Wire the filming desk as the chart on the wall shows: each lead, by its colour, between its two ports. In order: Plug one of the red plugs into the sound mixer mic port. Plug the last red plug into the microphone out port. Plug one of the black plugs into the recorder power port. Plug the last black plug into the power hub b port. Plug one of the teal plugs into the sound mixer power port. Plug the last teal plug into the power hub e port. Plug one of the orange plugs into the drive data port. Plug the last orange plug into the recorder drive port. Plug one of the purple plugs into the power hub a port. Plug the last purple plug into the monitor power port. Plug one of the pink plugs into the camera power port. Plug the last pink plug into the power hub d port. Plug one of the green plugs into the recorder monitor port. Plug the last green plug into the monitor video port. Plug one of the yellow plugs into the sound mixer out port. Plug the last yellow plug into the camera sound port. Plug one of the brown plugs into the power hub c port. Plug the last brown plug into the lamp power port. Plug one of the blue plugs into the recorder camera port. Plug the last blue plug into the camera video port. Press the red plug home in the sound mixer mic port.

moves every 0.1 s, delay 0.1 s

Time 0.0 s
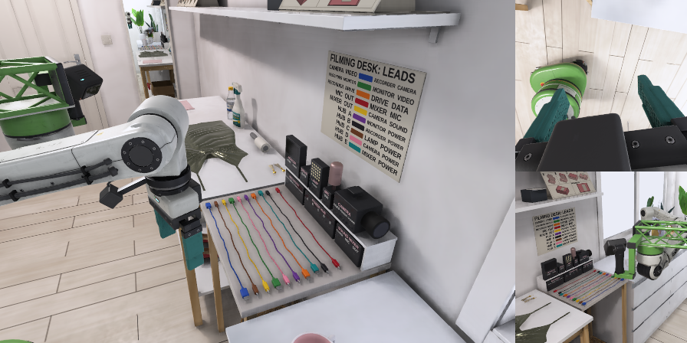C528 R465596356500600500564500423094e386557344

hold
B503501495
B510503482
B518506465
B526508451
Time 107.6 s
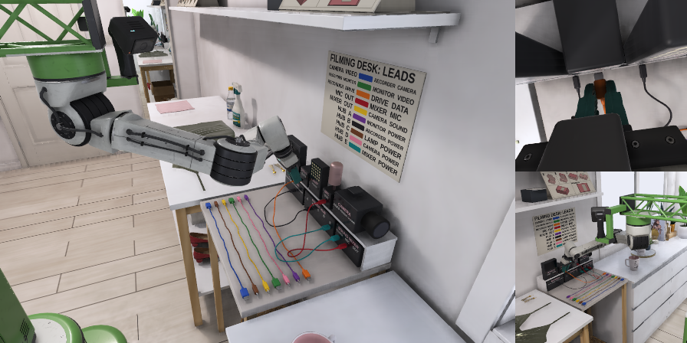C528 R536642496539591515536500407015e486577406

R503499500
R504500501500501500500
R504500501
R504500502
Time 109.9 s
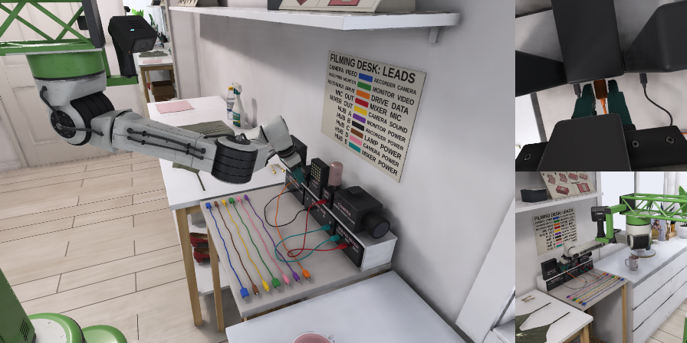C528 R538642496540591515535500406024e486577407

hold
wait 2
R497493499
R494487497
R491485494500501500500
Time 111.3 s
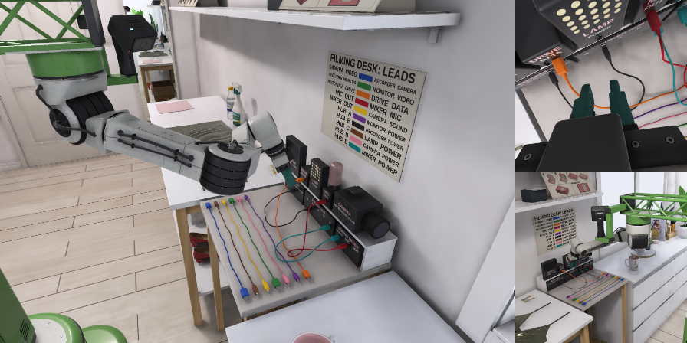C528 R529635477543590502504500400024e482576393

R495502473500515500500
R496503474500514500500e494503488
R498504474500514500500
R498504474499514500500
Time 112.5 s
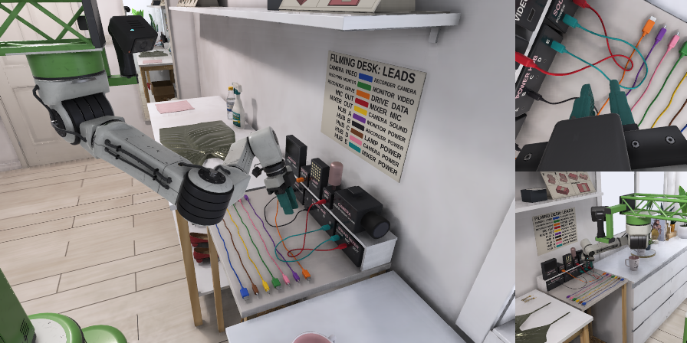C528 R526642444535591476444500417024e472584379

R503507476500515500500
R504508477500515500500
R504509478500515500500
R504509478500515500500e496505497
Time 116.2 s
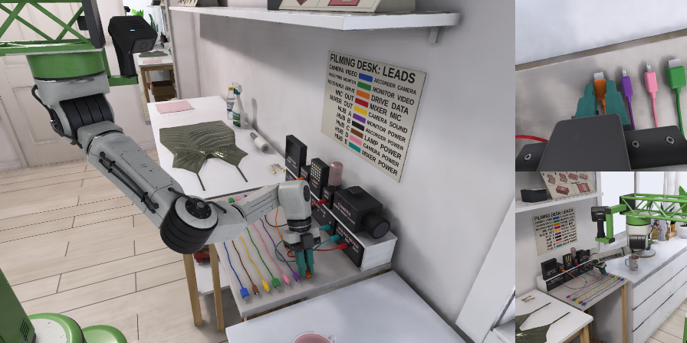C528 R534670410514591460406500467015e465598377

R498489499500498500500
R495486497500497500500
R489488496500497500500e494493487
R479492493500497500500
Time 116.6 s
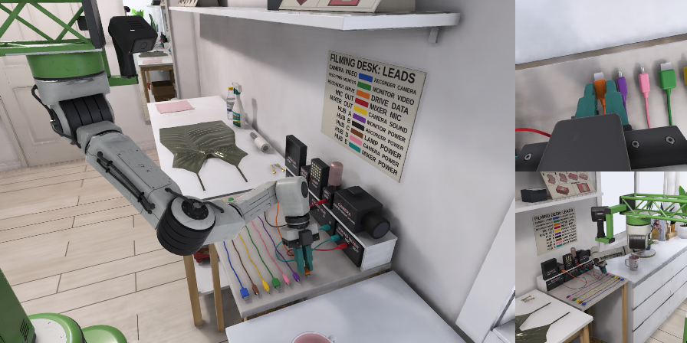C528 R532665409516591461407500463015e463596373

R469495490500496500500
R464497490500494500500e476500475
R464498494500493500500
R467498500500491501500
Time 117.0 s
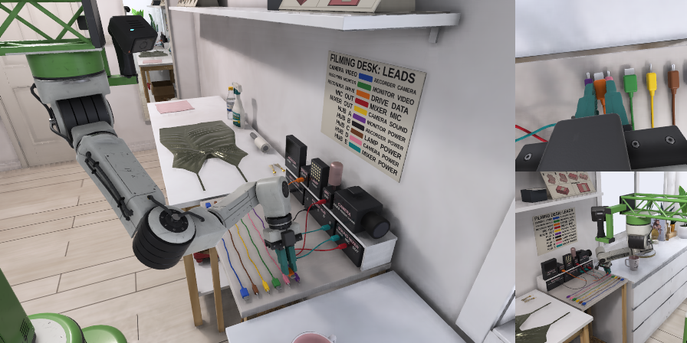C528 R518664406520591463411501455015e453596363

R470498506500489501500e486497486
R477497512499488500500
R482496517500488500500
R486495521500487501500
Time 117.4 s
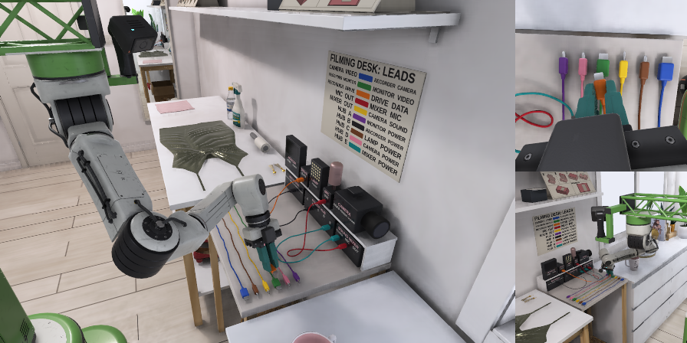C528 R507662411526591466420500440015e449595359

R487495523500485501500e505495501
R489495524500485500500
R490494524500485500500
R493494524500485500500e510493504
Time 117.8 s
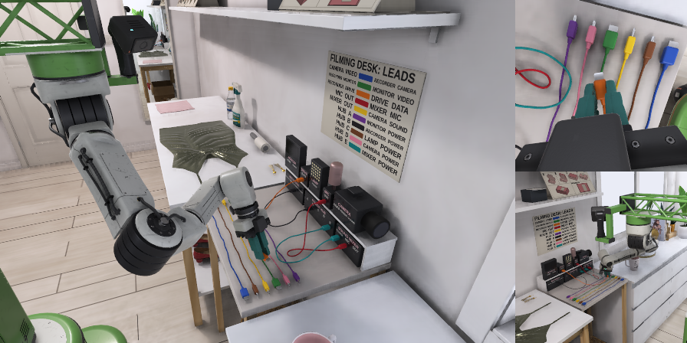C528 R503660421532591472435500424015e451593360

R494494523500486500500
R496493523500486500500
R497492524500486500500
R498492524500486500500e512492507
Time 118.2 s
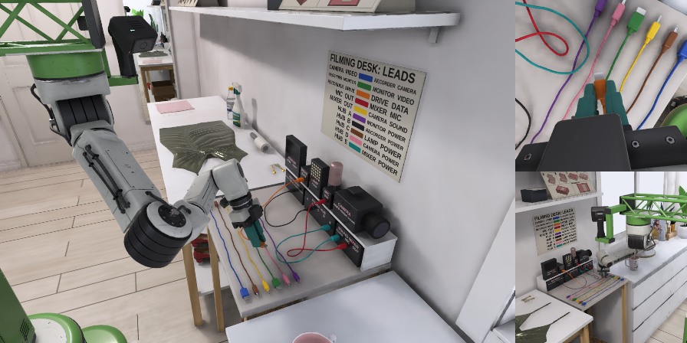C528 R501657431537591480452500412015e456591362

R499491524501486500500
R501492522501487500500
R503493519500489500500
R503495514500492500500
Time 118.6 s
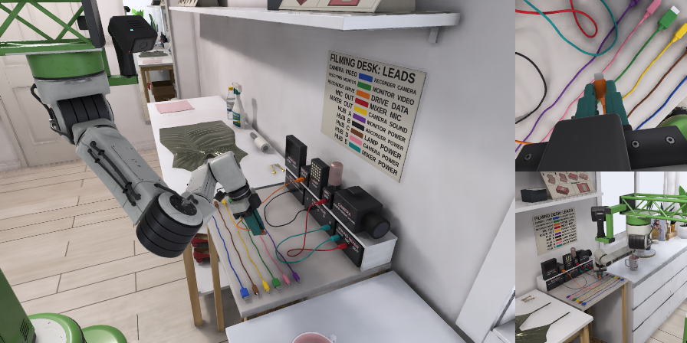C528 R501654440540591487470500405015e460588365

R501496508500495500500
R500498503
hold
hold
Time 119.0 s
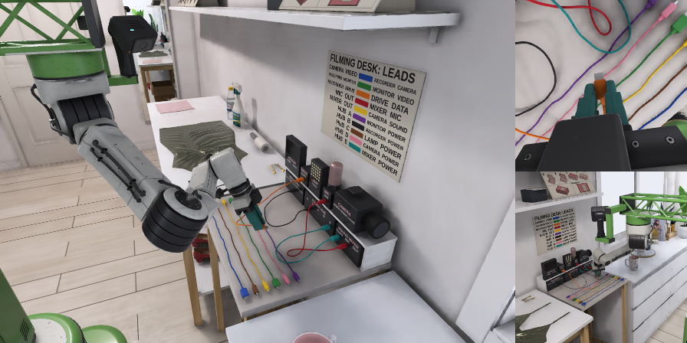C528 R502653443541591489474500403015e462587366

R501496504500497500500
R501491509500494500500e507490503
R502485516500491500500
R502481522500488500500
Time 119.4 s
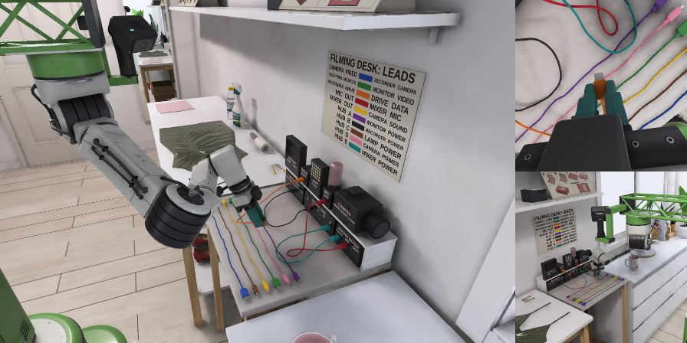C528 R502650446542591492482500402015e464583367

R503479528500486500500
R505479530500486500500
R505482531500486500500e517484517
R505484532500487500500
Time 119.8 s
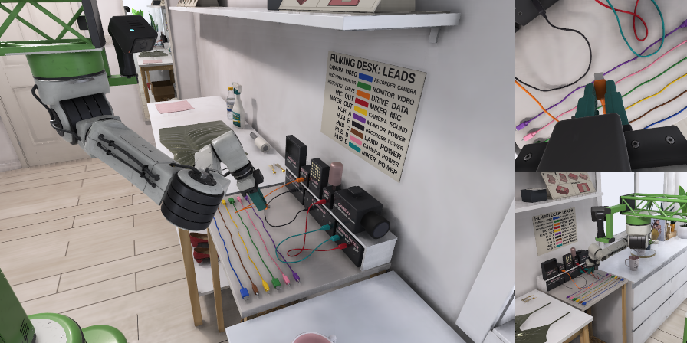C528 R504641459542591501503500400015e471577374

R505487534501489500500
R505491536501490500500
R505492537500490500500e517492528
R505492538500491500500
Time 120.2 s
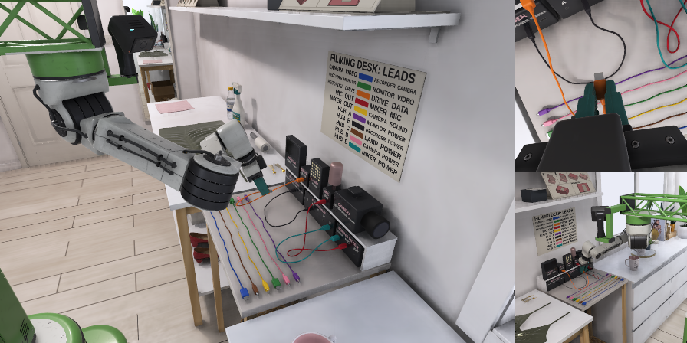C528 R507637474542591508519500402015e478574384

R505492538500492500500
R506494538500492500500
R507496538500494500500e512496532
R508500537501495500500
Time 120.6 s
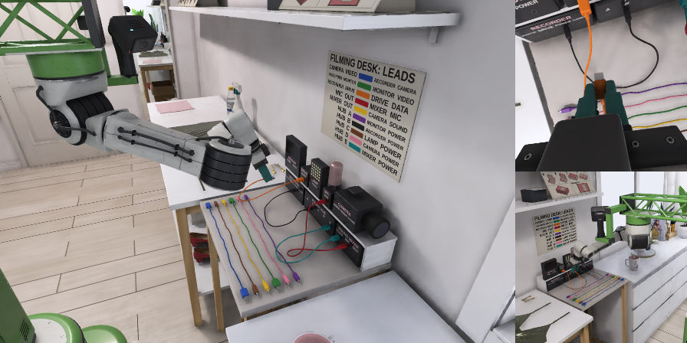C528 R510635490540591512529500404015e485573398

R510504536501496499500
R511510535500497500500e506504533
R512515535500497500500
R512519532
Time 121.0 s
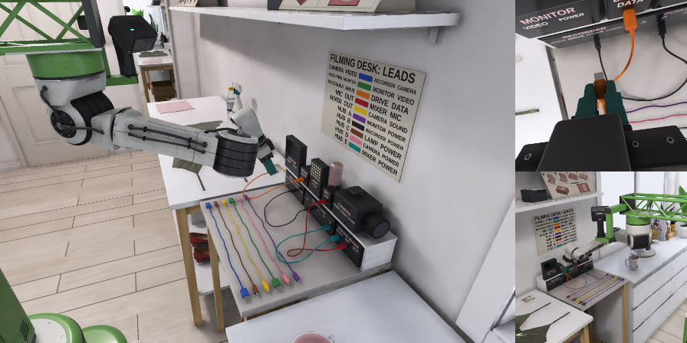C528 R515638506539591514534500406015e488574413

R513523524
R515526517e499512520
R516529512
R515530509
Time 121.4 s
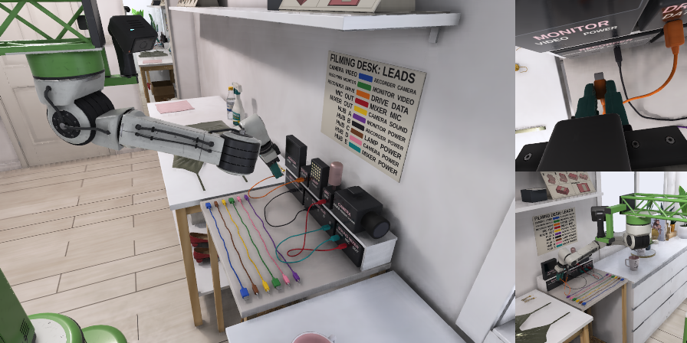C528 R521650514539591514535500406015e487580422

R513529506500499500500
R512526504
R509519502e497508507
R505511501
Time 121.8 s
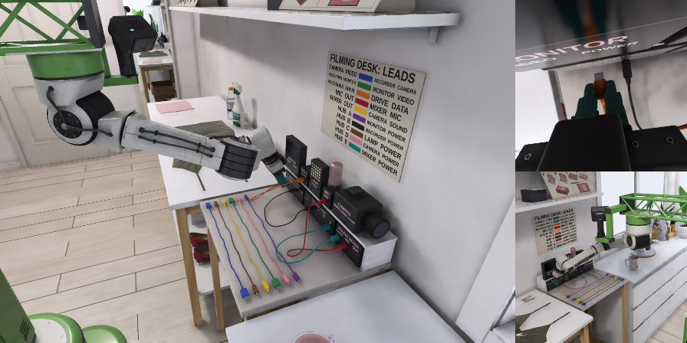C528 R526661516539591515535500406015e486586427

R502504500
hold
R500500500
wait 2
R501499500
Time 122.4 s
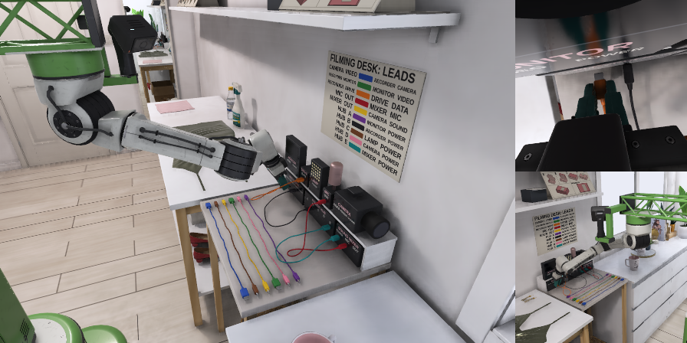C528 R527662517539591515535500406015e485586427

R502499501
R503499501
R503499501
R503499501
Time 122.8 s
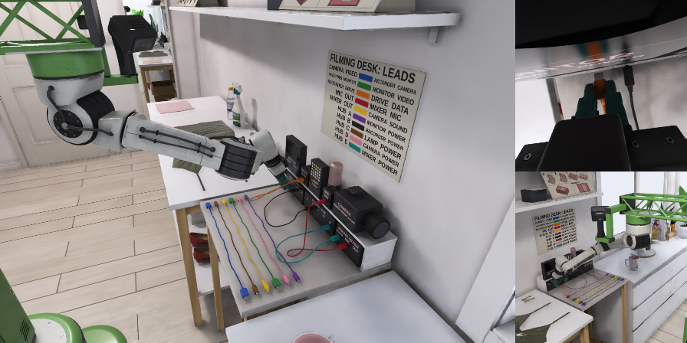C528 R528662517539591515535500406015e485586428

R503499502
R503499501
R504500501
R505500501
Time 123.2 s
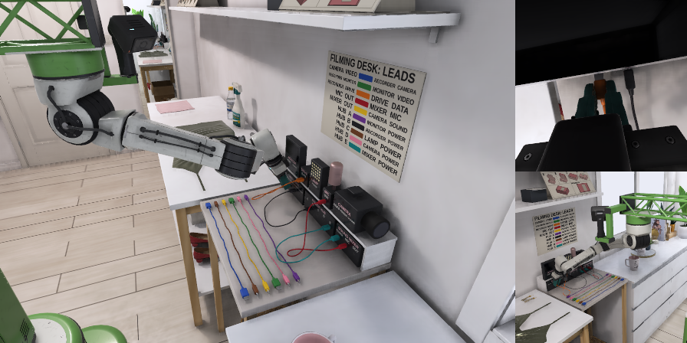C528 R529662517539591515536500407015e485586429

R505500502
R506500502
R507500502
R507500502
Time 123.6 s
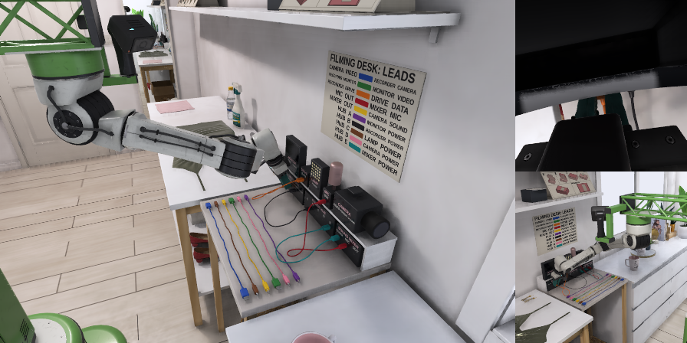C528 R530662518538591514535500407015e485586430

R505500502
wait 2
R503500501
R502500500
R501500500
R500500500
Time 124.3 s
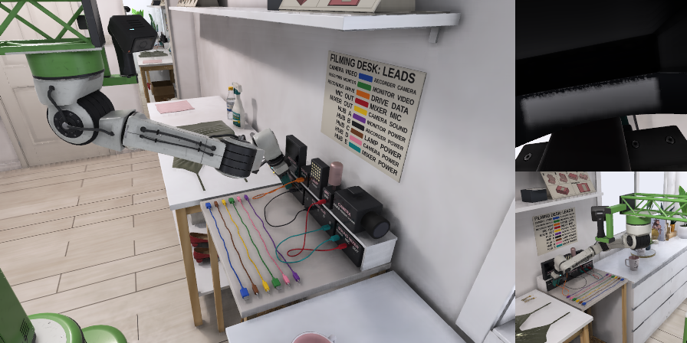C528 R530662518539591515535500407015e485586430

hold
hold
R500500500500500500514
R500500500500500500507
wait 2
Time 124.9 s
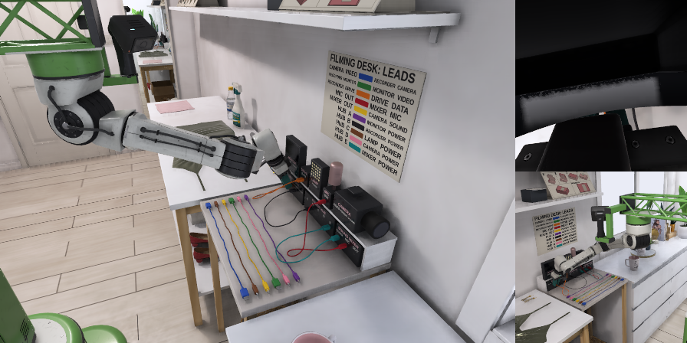C528 R530662518539591515535500407018e485586430

hold
hold
hold
hold
R498493499
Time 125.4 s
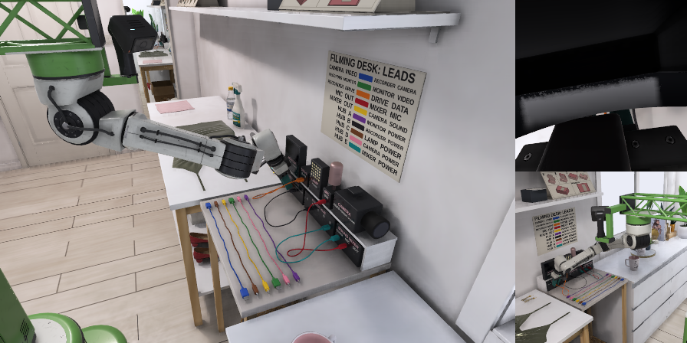C528 R530662518539591515535500406022e485586430

R494487498e504491494
R491481496
R488480495500498500500
R486480496500494500500
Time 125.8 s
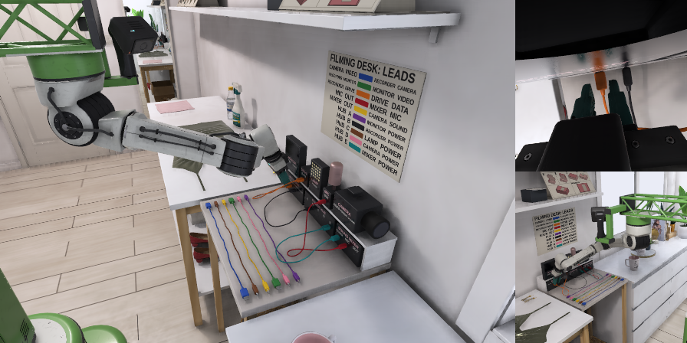C528 R527655517539591515537500407022e487582426

R484484497500491500500
R484487499500487500500e502487486
R484489499500483500500
R485491499500482500500
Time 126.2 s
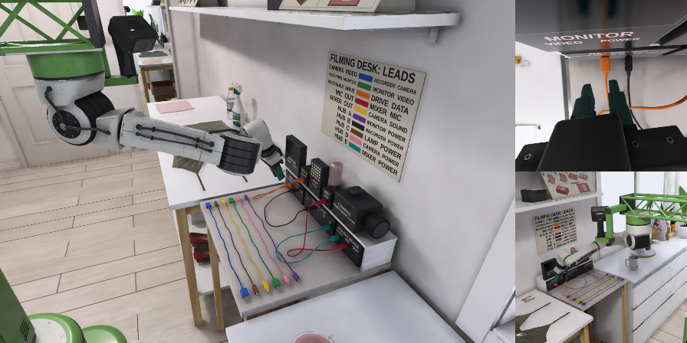C528 R520649516536591523553500415022e488578420

R485493499500482500503
R485496498500483500500
R486499497500484500500e501491488
R487500497500485501500
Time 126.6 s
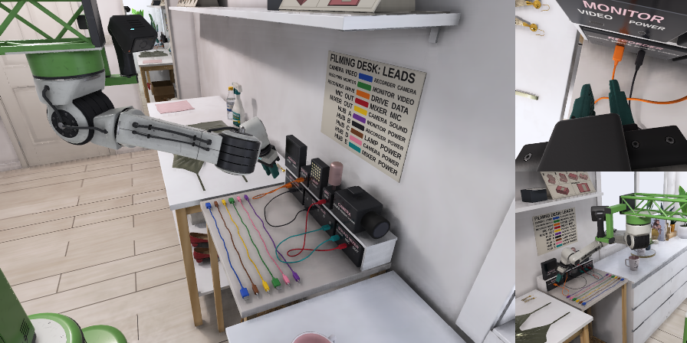C528 R513647515529590531573500432025e488574414

R487500497500485501496
R487501497500485500500
R487502497500486500500
R487502496500486500506
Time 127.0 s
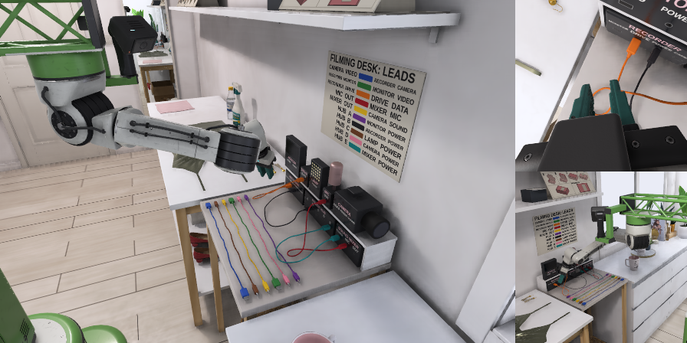C528 R508648514522591536586500449021e488572410

R487502496500486500500
R486503496500485500500e500491495
R487504495500485500500
R489504495500486500500
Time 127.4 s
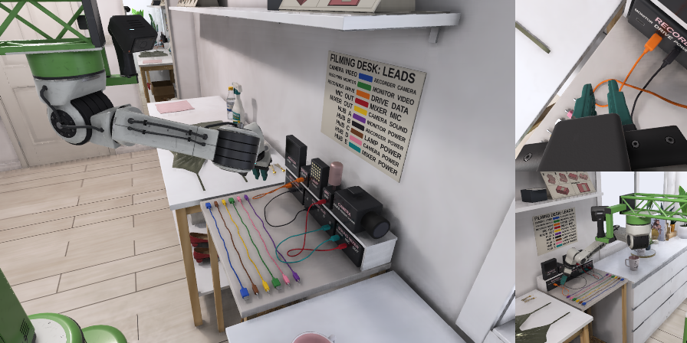C528 R502649513514591540595499469021e487569408

R488506495500486501500
R488505496500486501500
R489506496500486500500
R489506496500485500500
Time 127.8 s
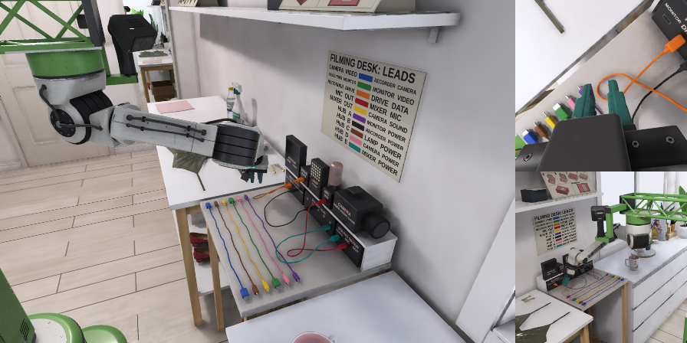C528 R498651511505591542599500487021e487567406

R489506495500485500500e502489503
R490508495500486500500
R491511495500486500500
R491513495500486500500
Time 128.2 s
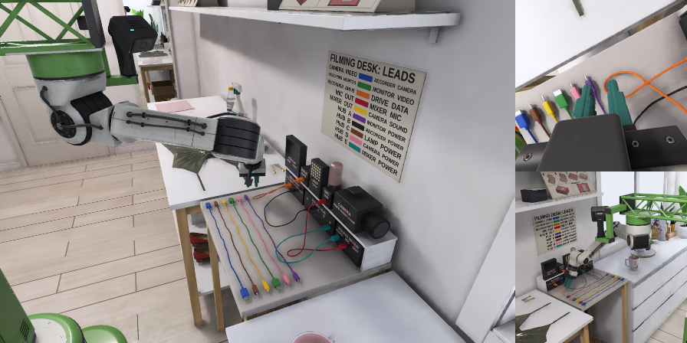C528 R493655509495591542599500511021e488564407

R491516495500486500500
R492516496500487500500
R494514496500489500500
R495509497499492500500
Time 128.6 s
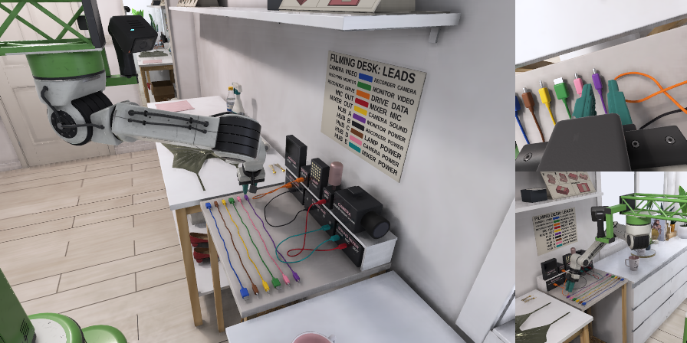C528 R490662507488591541595500530021e489564410

R497505498499495500500
R499502499
hold
hold
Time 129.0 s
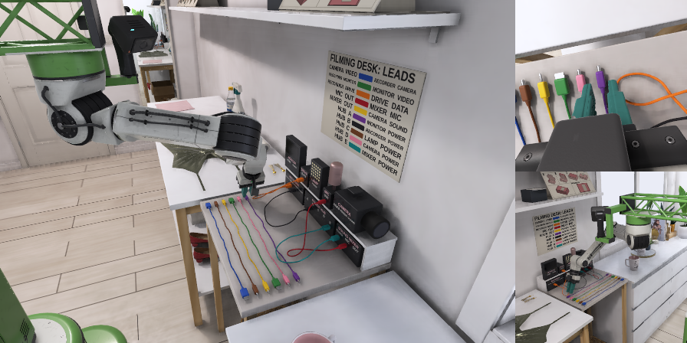C528 R489664506486591539594500534021e489564411

R499502501
R498504502500499500503
R497507504
R497509505e500506506
R498510505
